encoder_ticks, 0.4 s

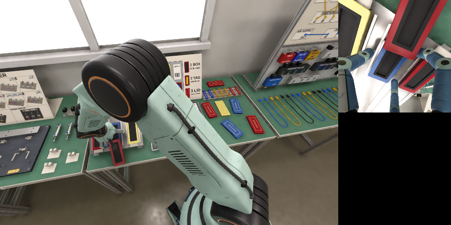R joints -31 33 105 -49 31 5, 500 215 902, 37 -16 -92, 39 92 0, 92, tips 0 -54 146, 47 27 146, -47 27 146. Torso joints 280. Base. Head -34 51. Camera 36 168 1525, 53 -35 -77, -55 -83 0
1697,2424,3237,1485,2396,2107,92,0,-54,146,47,27,146,-47,27,146,280,0,0,2048,1665,2626

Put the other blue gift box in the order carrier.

1699,2431,3236,1477,2390,2114,96,0,-56,146,48,28,146,-49,28,146,280,0,0,2048,1665,2626
